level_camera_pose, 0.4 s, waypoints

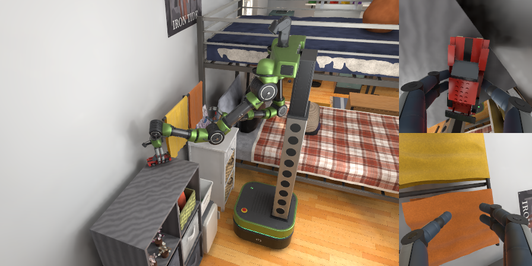R 38 945 1719, -95 -31 12, 30 -95 -4, 50, tips 0 -34 146, 12 33 147, -12 33 147. L -276 1016 1306, 7 98 -16, -38 17 91, 52, tips 0 34 144, 12 -35 146, -12 -35 146. Camera 1985, -2 54 84, 100 3 0
R510736680405469512530405496050t500500500i500500500m500500500 L431754576507598484462517591052t500500500i500500500m500500500

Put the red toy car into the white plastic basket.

L441746575496598483462514592037t500467488i500529492m500529492
